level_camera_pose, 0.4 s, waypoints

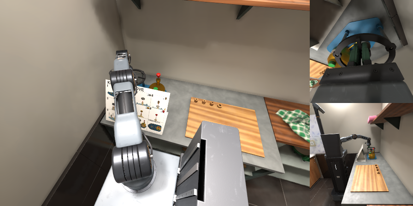R -202 658 739, 0 100 0, -67 0 74, 8. Base. Head -75 52. Camera 836, 0 79 61, 100 0 0
R450664435500600500433500574008 B500500500 E500500

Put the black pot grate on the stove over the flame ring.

R450665435500600500433500574000
